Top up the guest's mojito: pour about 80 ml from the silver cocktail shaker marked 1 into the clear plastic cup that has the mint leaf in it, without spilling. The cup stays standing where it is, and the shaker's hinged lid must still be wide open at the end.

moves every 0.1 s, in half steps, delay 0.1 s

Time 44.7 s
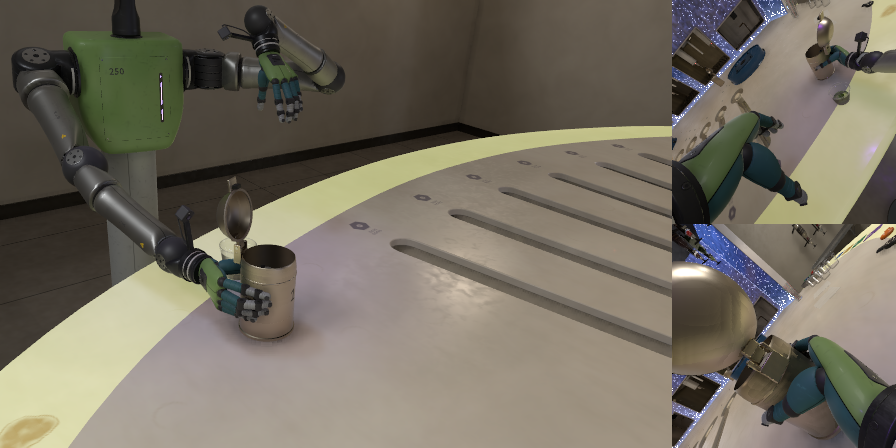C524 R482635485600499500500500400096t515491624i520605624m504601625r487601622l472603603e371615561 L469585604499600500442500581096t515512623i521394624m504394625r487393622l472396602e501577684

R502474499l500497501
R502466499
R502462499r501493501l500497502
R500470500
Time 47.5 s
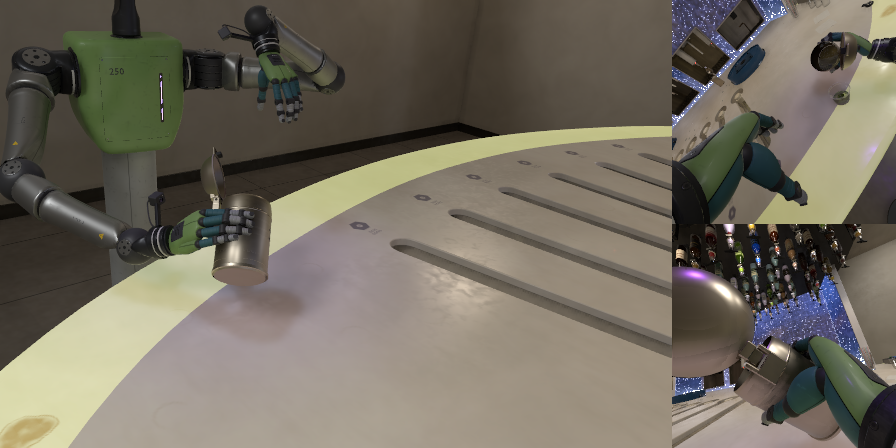C524 R466620507597514519523423441095t515492624i520603625m503600626r487601622l472605601e341621549 L469585604499600500442500581096t515512623i521394624m504394625r487393622l472396602e501577684

R484504519468490501500
R487506518473492502500i500478504r500492501
R490506512480494503500
R494504507488496502500
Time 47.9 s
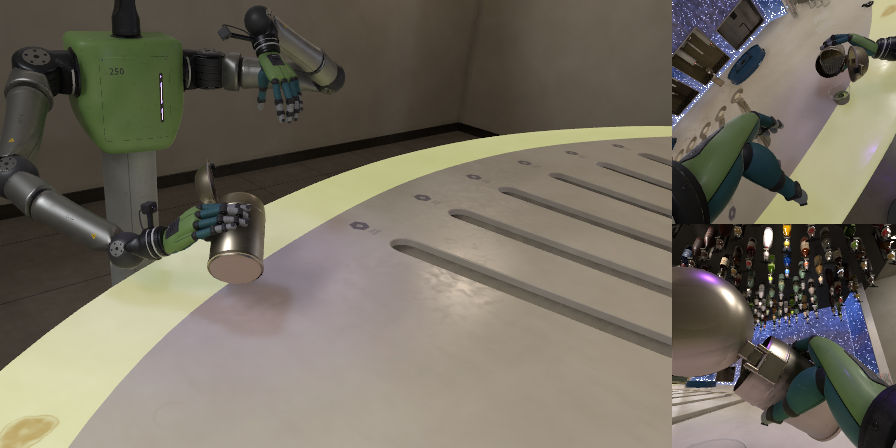C524 R463621512596519522527412460095t516492624i521603625m504600626r487600622l472605601e339619547 L469585604499600500442500581096t515512623i521394624m504394625r487393622l472396602e501577684

R496502501494498500500
hold
hold
Rt500545501r501493501
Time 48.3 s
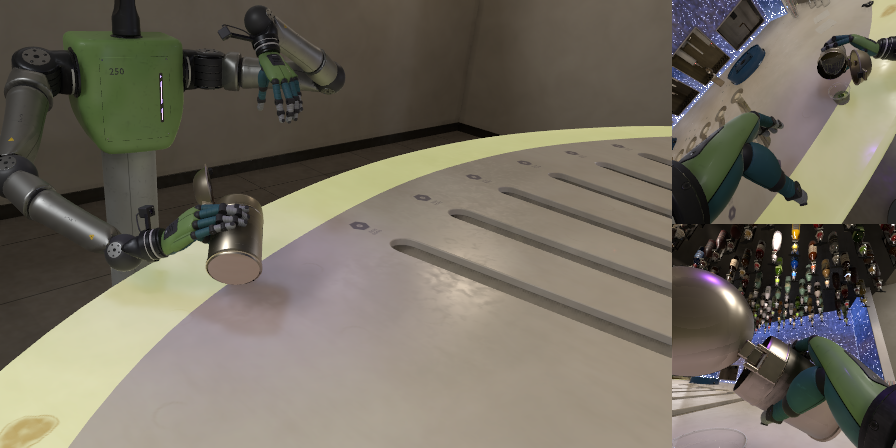C524 R463622512595521522527411464095t516492624i520603625m503600626r487600622l472605601e339618547 L469585604499600500442500581096t515512623i521394624m504394625r487393622l472396602e501577684

hold
hold
hold
hold
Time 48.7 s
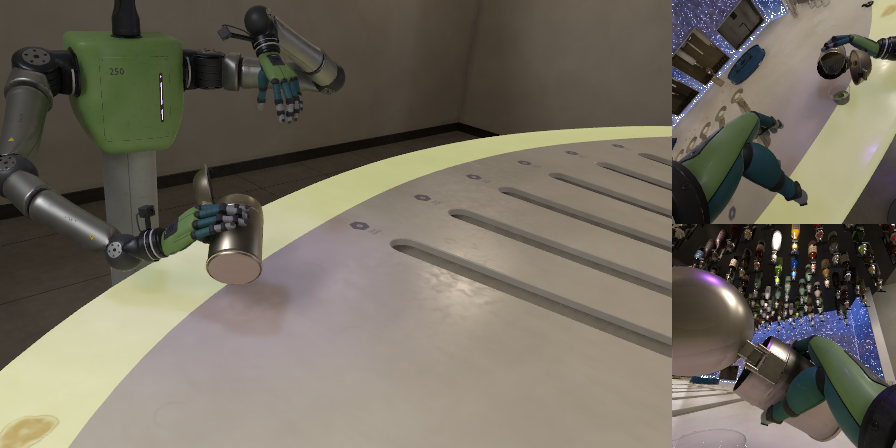C524 R463622512595521522527411464095t516492624i521603625m503600626r487600622l472605601e339618547 L469585604499600500442500581096t515512623i521394624m504394625r487393622l472396602e501577684

hold
Rt499545501i500479504m501483500
hold
hold
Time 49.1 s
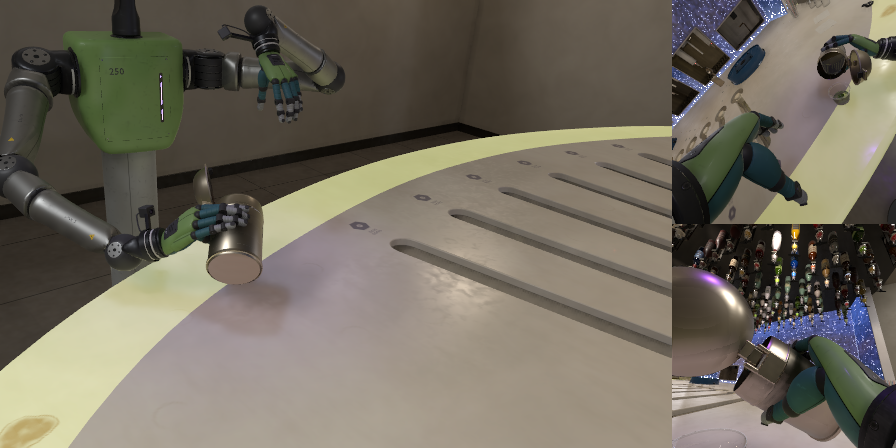C524 R463622512595520522527411464095t515492624i521603625m504600626r487600622l472605601e339618547 L469585604499600500442500581096t515512623i521394624m504394625r487393622l472396602e501577684

R500498504494500500500
R499498509487500500500
R499500513483498500500
R497502514483498500500
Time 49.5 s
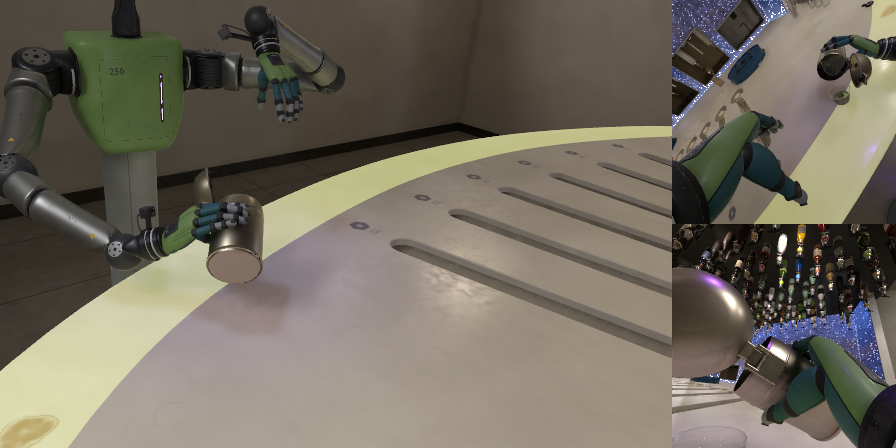C524 R463622513595522521527409470095t515492624i521603625m504600626r487600622l472605601e339618547 L469585604499600500442500581096t515512623i521394624m504394625r487393622l472396602e501577684

R497502514485498499500t502549500i500474504m501484499r501495501
R497500514485498499500
R498500511485498499500
R498498507485500499500
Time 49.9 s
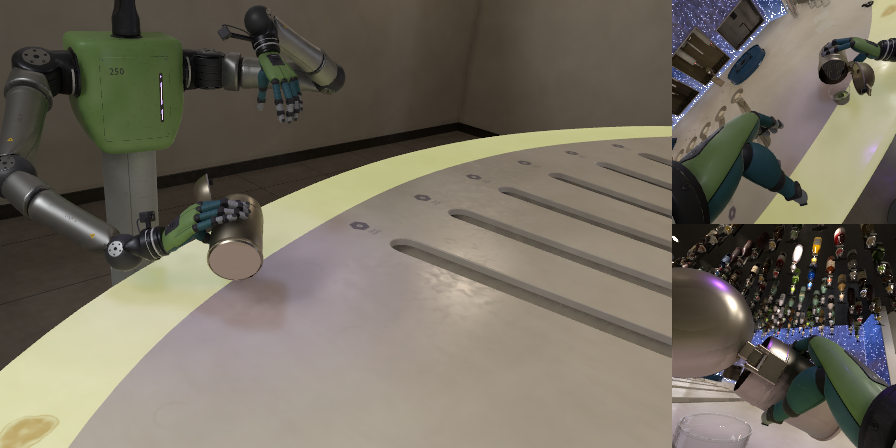C524 R462623516595523519527406481095t515492624i521603625m504600626r488601622l472605601e338618547 L469585604499600500442500581096t515512623i521394624m504394625r487393622l472396602e501577684

R498496507487500499500
R498494505487500499500
R498496505489500498500
R500496504489500498500
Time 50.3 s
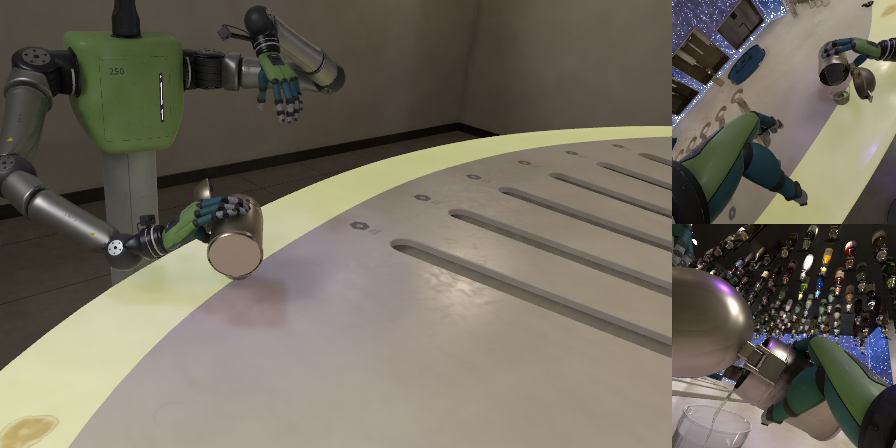C524 R462623517596524517526404491095t515492624i521603625m504600626r488601622l472605601e338618547 L469585604499600500442500581096t515512623i521394624m504394625r487393622l472396602e501577684

R500498504489500500500
R500496504489500500500
hold
hold
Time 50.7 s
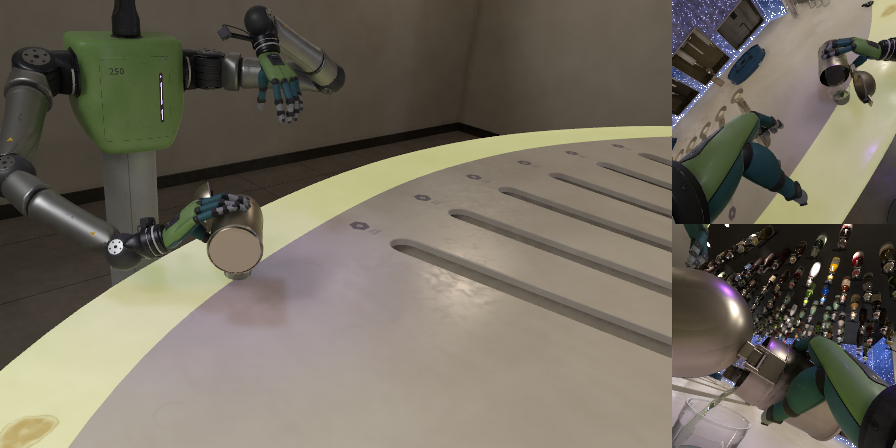C524 R462623518596524515525403499095t516492624i521603625m504600626r488601622l472605601e338618547 L469585604499600500442500581096t515512623i521394624m504394625r487393622l472396602e501577684

hold
hold
hold
hold
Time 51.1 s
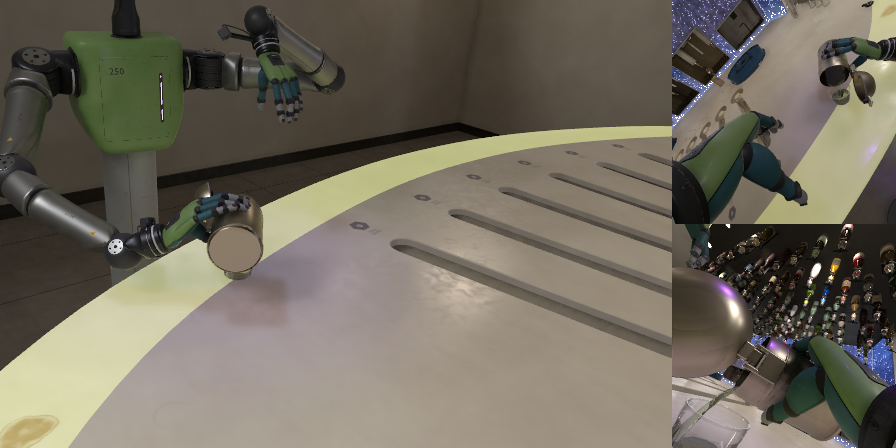C524 R462623518596524515525403499095t516492624i521603625m504600626r488601622l472605601e338618547 L469585604499600500442500581096t515512623i521394624m504394625r487393622l472396602e501577684

hold
hold
hold
hold
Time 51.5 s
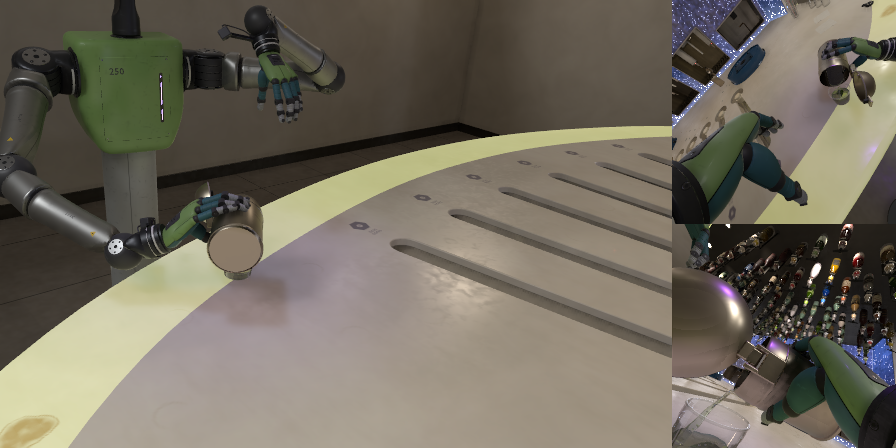C524 R462623518596524515525403499095t516492624i521603625m504600626r488601622l472605601e338618547 L469585604499600500442500581096t515512623i521394624m504394625r487393622l472396602e501577684

hold
hold
hold
hold
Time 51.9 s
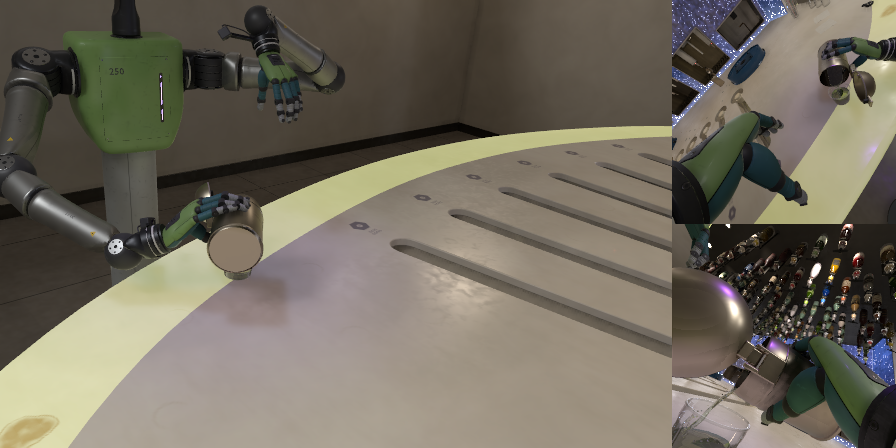C524 R462623518596524515525403499095t516492624i521603625m504600626r488601622l472605601e338618547 L469585604499600500442500581096t515512623i521394624m504394625r487393622l472396602e501577684

hold
hold
hold
hold
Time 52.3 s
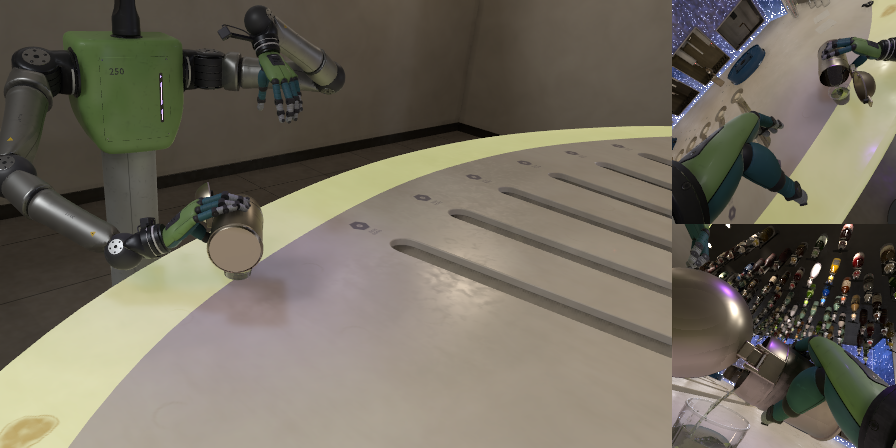C524 R462623518596524515525403499095t516492624i521603625m504600626r488601622l472605601e338618547 L469585604499600500442500581096t515512623i521394624m504394625r487393622l472396602e501577684

hold
hold
hold
R499498496507500502500
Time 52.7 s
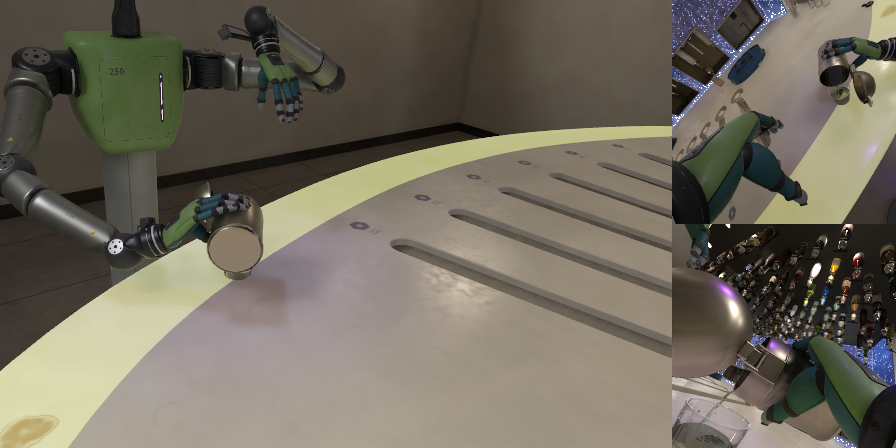C524 R462623518596524515525403499095t516492624i521603625m504600626r488601622l472605601e338618547 L469585604499600500442500581096t515512623i521394624m504394625r487393622l472396602e501577684

R500498494516500503500
R499498492520500503500
R501498491523500504500
R501496487525500504500
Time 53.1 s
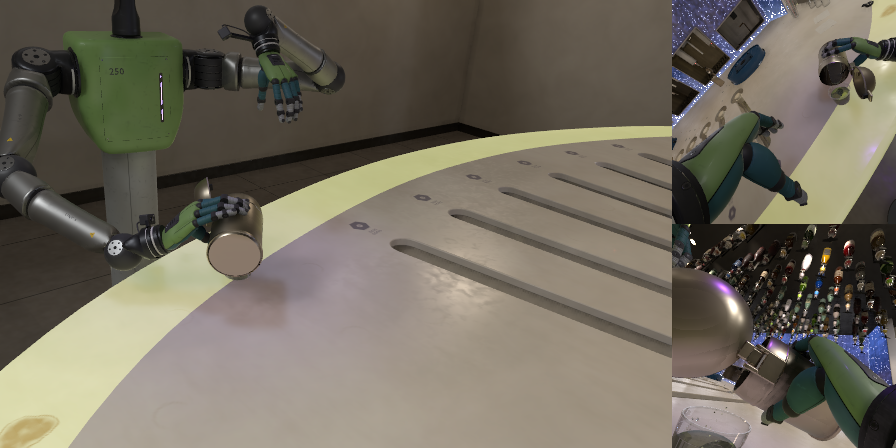C524 R462623517595524518526404487095t516492624i521603625m504600626r488601622l472605601e338618547 L469585604499600500442500581096t515512623i521394624m504394625r487393622l472396602e501577684

R503494480525500504500
R504492477525500504500
R505490479525500504500
R508486480529504502500
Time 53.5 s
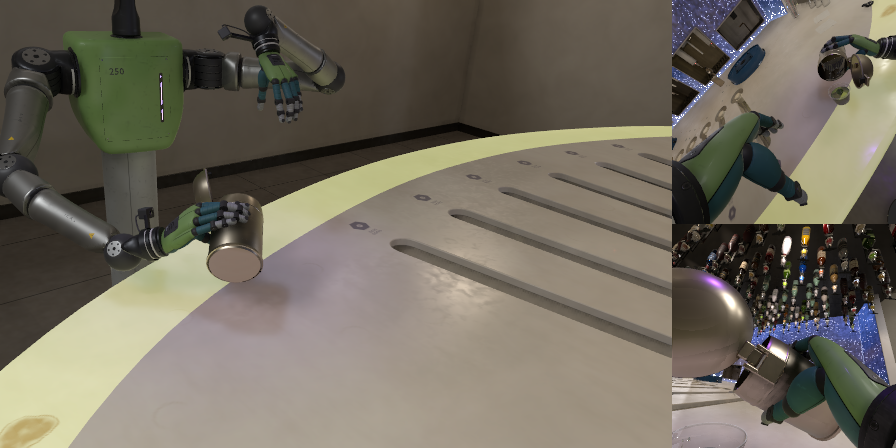C524 R463622513595522523528409469095t515492624i521603625m504600626r488601622l472605601e339617547 L469585604499600500442500581096t515512623i521394624m504394625r487393622l472396602e501577684

R511484479532508501500
R513488478533510498500
R515492477533510498500
R515496477532510501500
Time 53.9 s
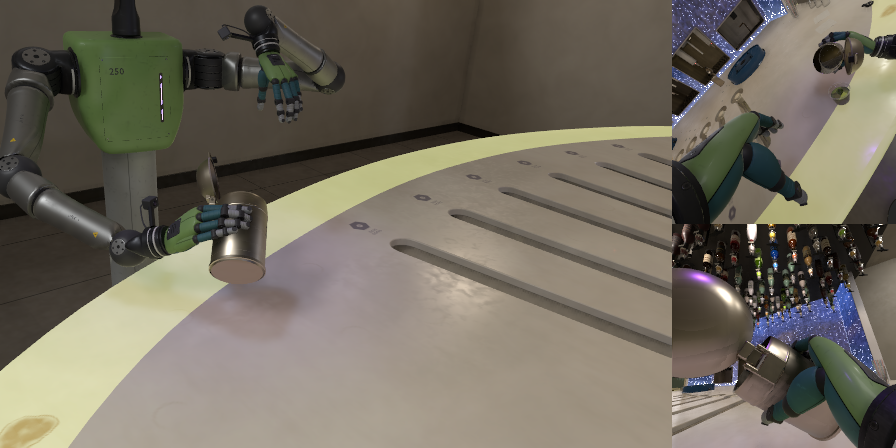C524 R465619508596516522525419446095t515492624i521603625m504600626r488601622l472605601e340618547 L469585604499600500442500581096t515512623i521394624m504394625r487393622l472396602e501577684

R517498477534510500500
R517502477533510498500
R517504477533510498500
R516502475533510498500
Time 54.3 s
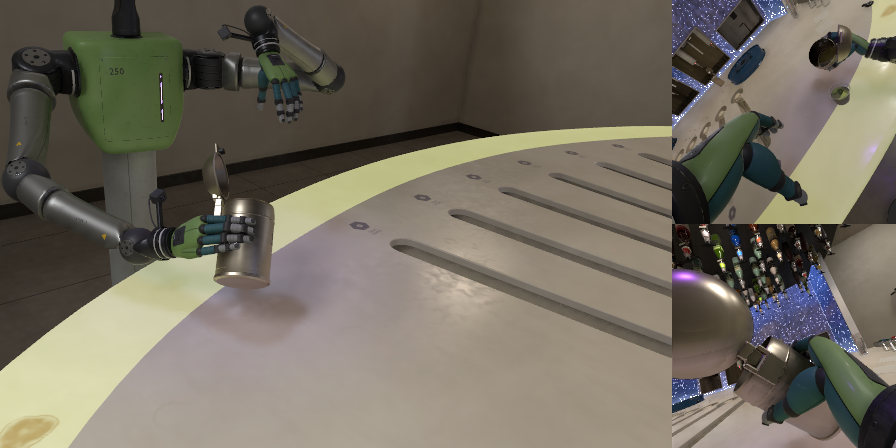C524 R469620502598509518520436426094t515492624i521603625m504600626r488601622l472605601e344621550 L469585604499600500442500581096t515512623i521394624m504394625r487393622l472396602e501577684

R516502475533510498500
R519506476534508500500
R518508474532508501500
R517506472532510499500
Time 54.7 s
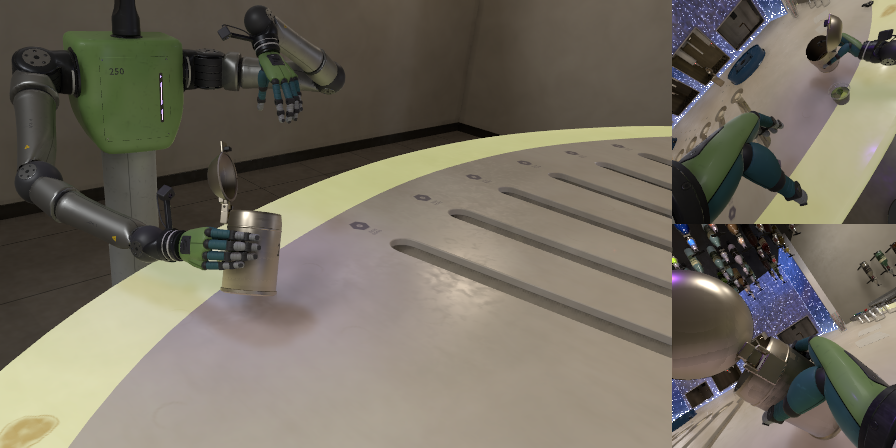C524 R473621496599504514514457411094t514492624i521603625m504600626r488601622l472605601e349623553 L469585604499600500442500581096t515512623i521394624m504394625r487393622l472396602e501577684

R517508472533510498500t504548500i499474504r500495501
R517510472534510500500
R517512472534510500500
R521518471534510500500
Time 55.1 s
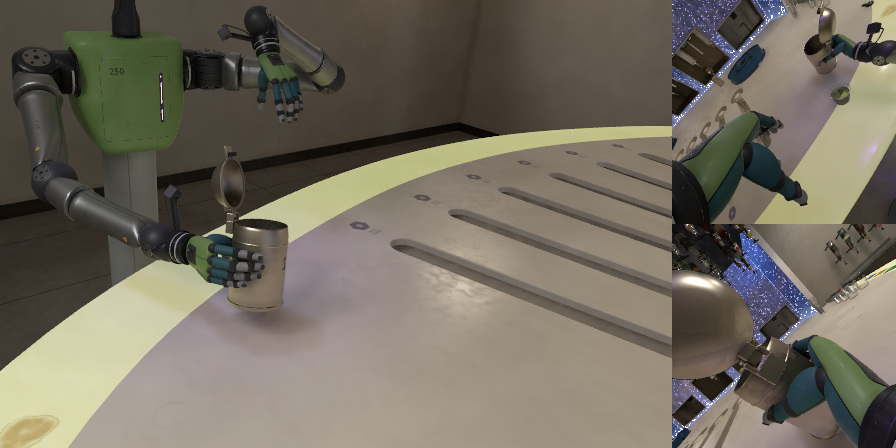C524 R476623490600500507507481402094t514493624i521603625m504601626r487602622l472605601e356623556 L469585604500600500442500581096t515512623i521394624m504394625r487393622l472396602e501577684

R522524468530508500500
R517530477517506500500t505548500m500483499
R506534487
R501534497
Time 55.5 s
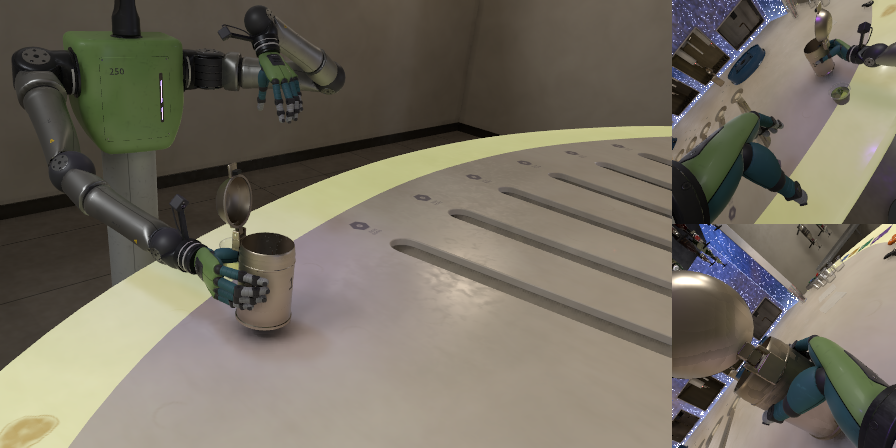C524 R480629484600498502502499400094t514493624i520604625m503601626r487602622l472605601e365617558 L469585604500600500442500581096t515512623i521394624m504394625r487393622l472396602e501577684

R501524497
R501514497
R502504499
R500502500
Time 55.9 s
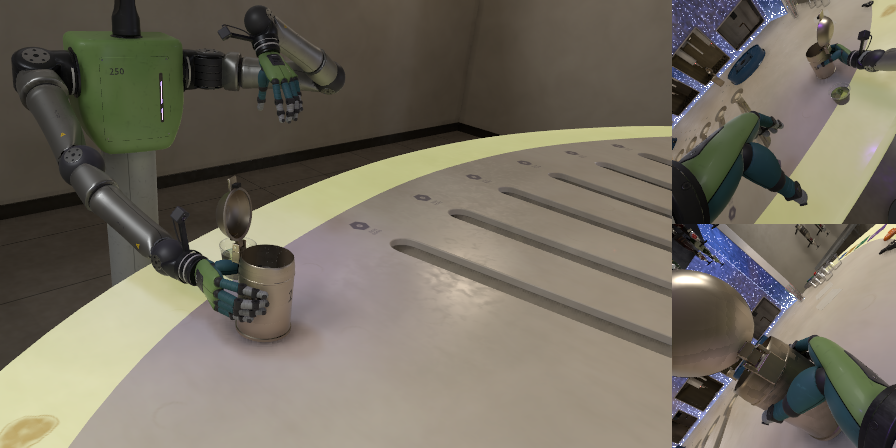C524 R480634484600498502502498400094t515493624i520604625m503601625r487601622l472605601e370614560 L469585604499600500442500581096t515512623i521394624m504394625r487393622l472396602e501577684

hold
hold
hold
hold
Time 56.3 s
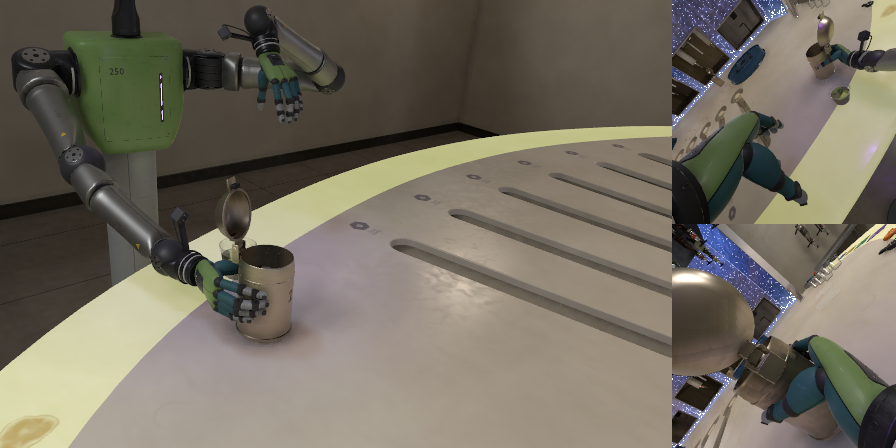C524 R480634484600498502502498400094t516493624i520604625m503601626r487601622l472605601e370614560 L469585604499600500442500581096t515512623i521394624m504394625r487393622l472396602e501577684

hold
hold
Rt502548500i500473504
hold
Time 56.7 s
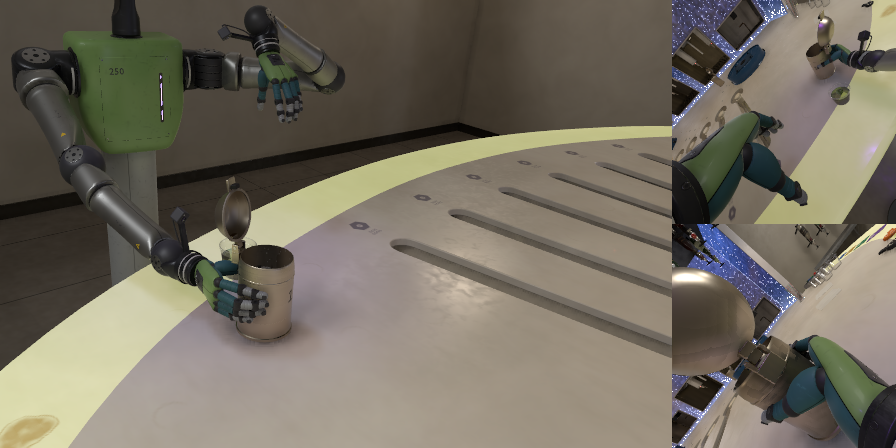C524 R480635484600498502502498400094t516493624i520604625m503601626r487601622l472605601e370614560 L469585604499600500442500581096t515512623i521394624m504394625r487393622l472396602e501577684

hold
hold
Rt501547500
hold
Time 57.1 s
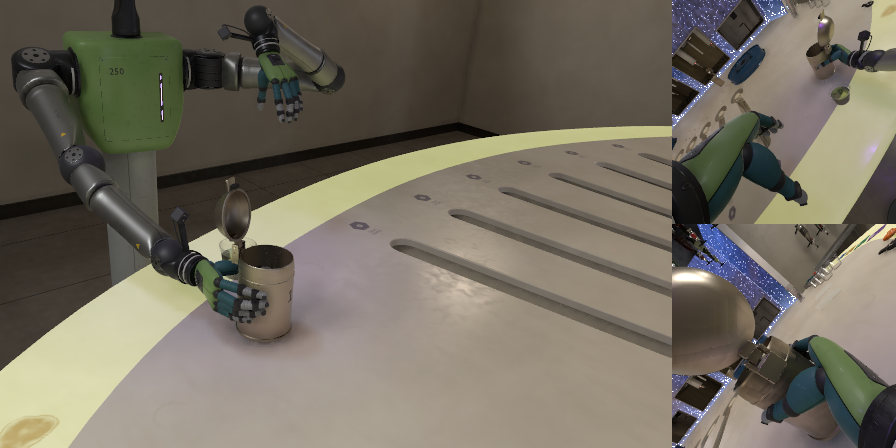C524 R480635484600498502502498400094t516493624i520603625m503601625r487601622l472605601e370614560 L469585604499600500442500581096t515512623i521394624m504394625r487393622l472396602e501577684

R502502499t500526503i500485503m501491500r500498500
Rt500502500i500499500m500499500r500499500
Rt500499500i500501500m500501500r500501500l500501499
R501500502500500500500t500499500i500501500m500501500r500502500l500502499
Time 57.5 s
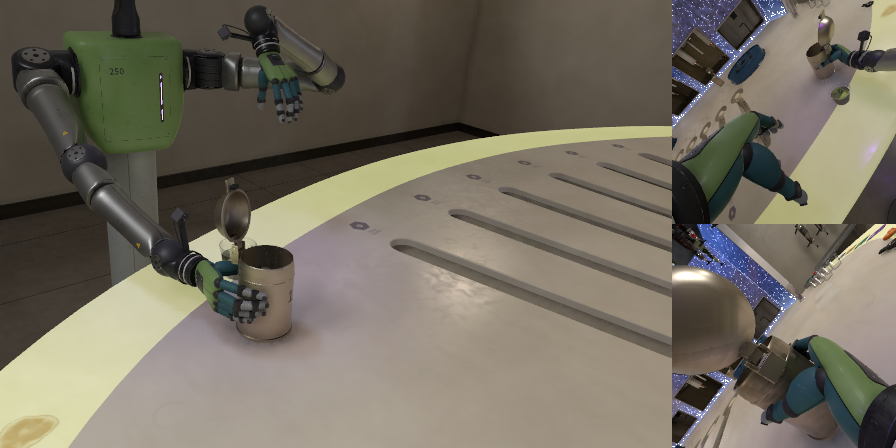C524 R480635484600498502502498400096t516491624i520605624m503602625r487602622l472605601e371613561 L469585604499600500442500581096t515512623i521394624m504394625r487393622l472396602e501577684

Rt500499500i500501500m500502500r500502500l500503498
Rt501500500i500499500m500502500r500503500l500503498
Rt500494497i500506497m500508498r500508497l500507494
Rt499487493i501512493m500513494r501510495l499512490
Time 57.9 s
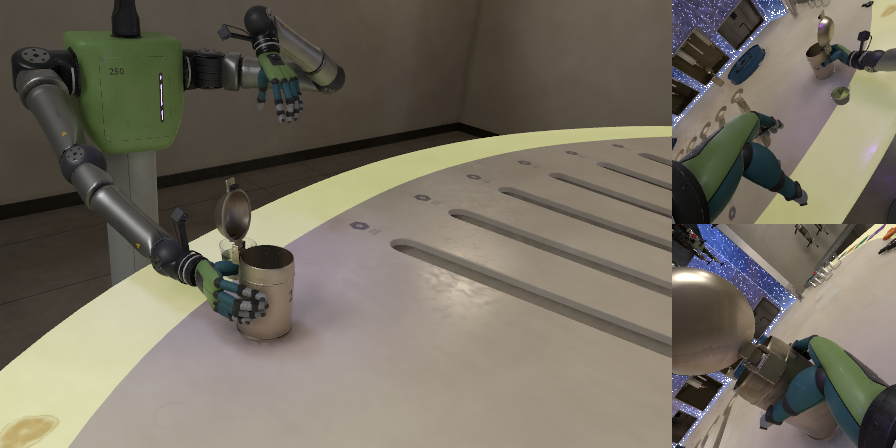C524 R480635484600498502502498400096t516487623i520608623m503604625r487605622l472609599e371614560 L469585604499600500442500581096t515512623i521394624m504394625r487393622l472396602e501577684

R500500500t498482489i501518486m501513493r500517489l498511490
Rt496486491i501517487m501514490r501512492l498510490
Rt500493495i501510491r500509494l498506493
Ri500501498r500504497l499503497
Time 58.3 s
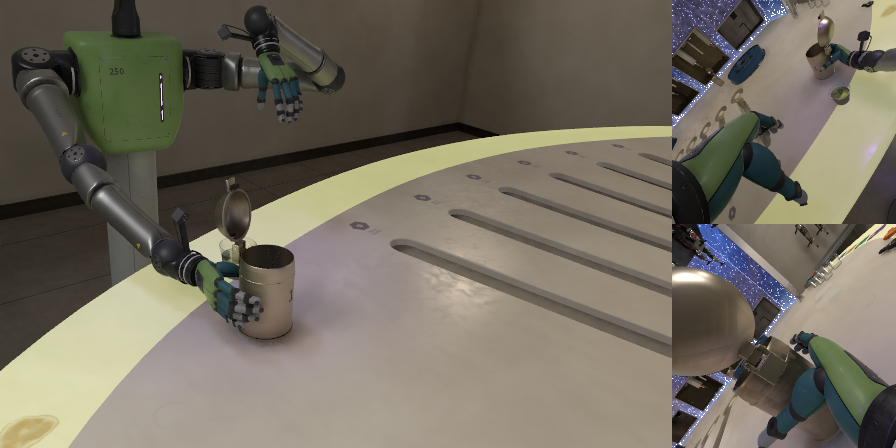C524 R480635484600498502502498400096t514470613i521625612m504621616r488621612l470623586e371614561 L469585604499600500442500581096t515512623i521394624m504394625r487393622l472396602e501577684

R496500500i500498502l500499501
R483498500l501498502
R463496499l501497503
R442490498
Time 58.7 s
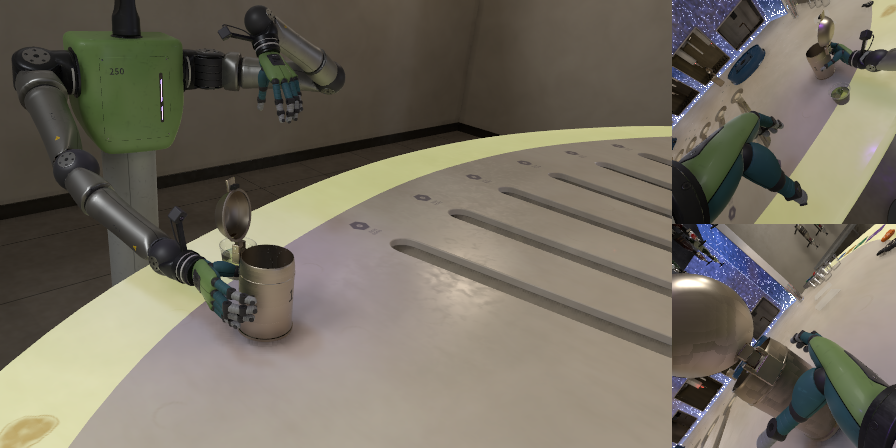C524 R478634484600498502502498400096t515469612i521624612m504624613r487624610l470622587e367616559 L469585604499600500442500581096t515512623i521394624m504394625r487393622l472396602e501577684

R425482498
R416472497l500499501
R418466498499498498500
R425460498e452550526
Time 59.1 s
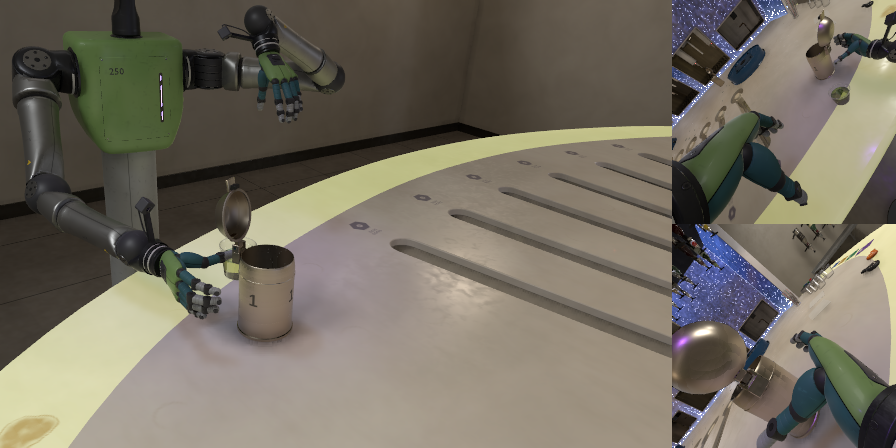C524 R462630484600499502502499400096t515469612i521624612m504624613r487624610l471620588e349632560 L469585604499600500442500581096t515512623i521394624m504394625r487393622l472396602e501577684

R437460496l500500501e469538525
R460468500e480522516
R477480500e487510505
Re494504502
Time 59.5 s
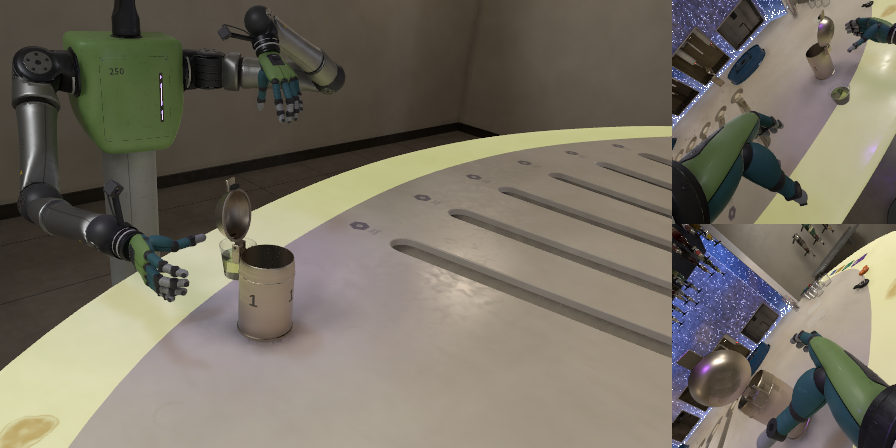C524 R450623483600498502502498400096t515469612i521624612m504624613r487624610l471620589e342641565 L469585604499600500442500581096t515512623i521394624m504394625r487393622l472396602e501577684

R498498501500500500500
hold
hold
hold
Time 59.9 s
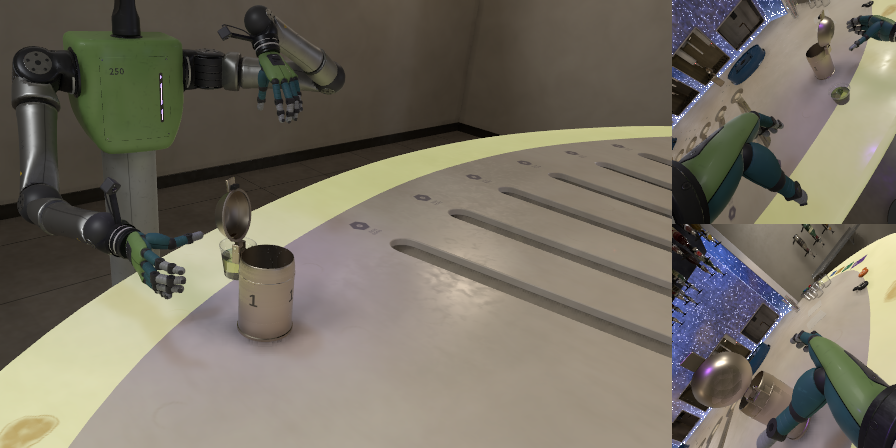C524 R449622483600498502502498400096t515469612i521624612m504624613r487624610l471620589e342642566 L469585604499600500442500581096t515512623i521394624m504394625r487393622l472396602e501577684

hold
hold
hold
hold
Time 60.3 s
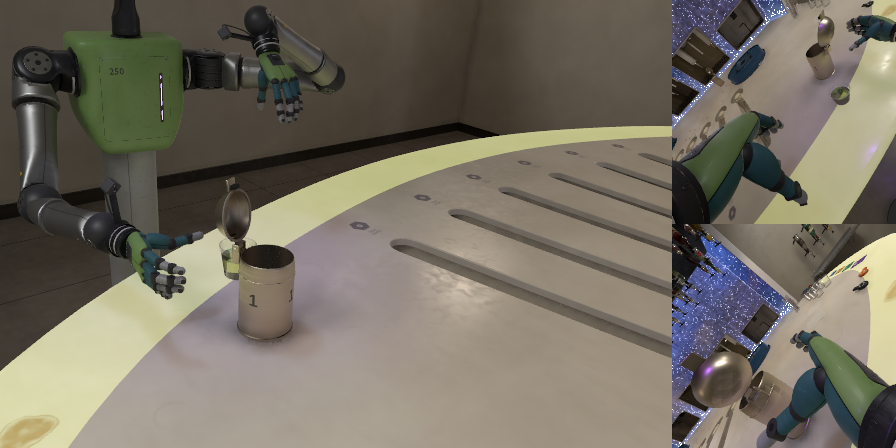C524 R449622483600498502502498400096t515469612i521624612m504624613r487624610l471620589e342642566 L469585604499600500442500581096t515512623i521394624m504394625r487393622l472396602e501577684

hold
hold
hold
hold
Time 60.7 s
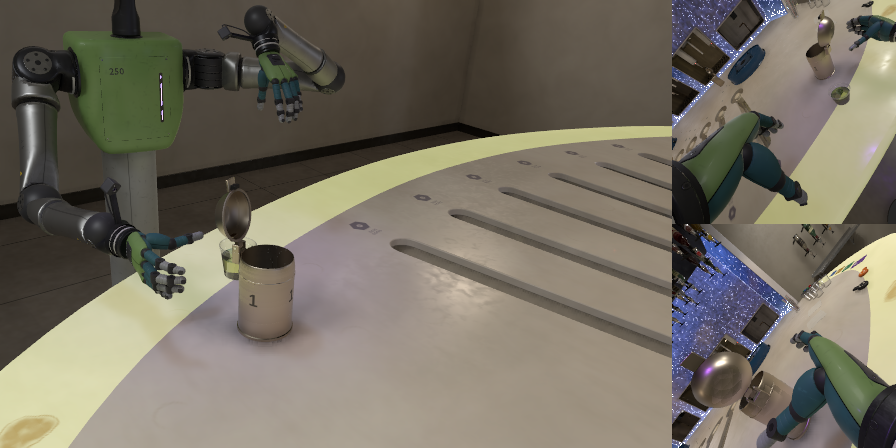C524 R449622483600498502502498400096t515469612i521624612m504624613r487624610l471620589e342641566 L469585604499600500442500581096t515512623i521394624m504394625r487393622l472396602e501577684

hold
hold
hold
hold
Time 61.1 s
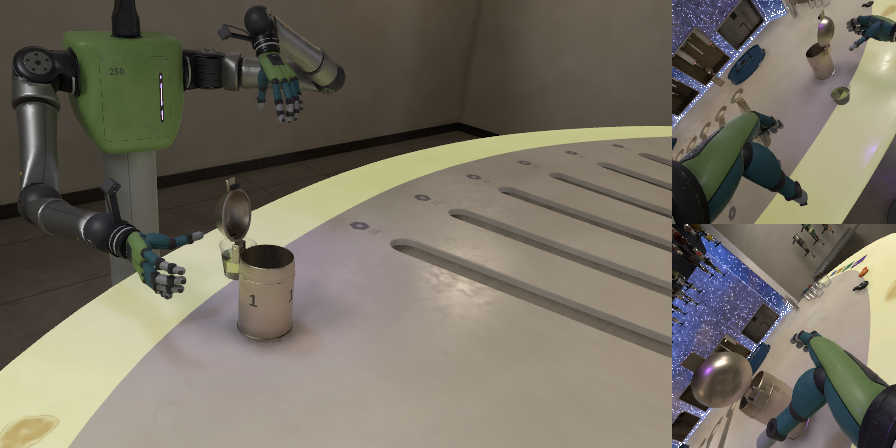C524 R449622483600498502502498400096t515469612i521624612m504624613r487624610l471620589e342641566 L469585604499600500442500581096t515512623i521394624m504394625r487393622l472396602e501577684

done
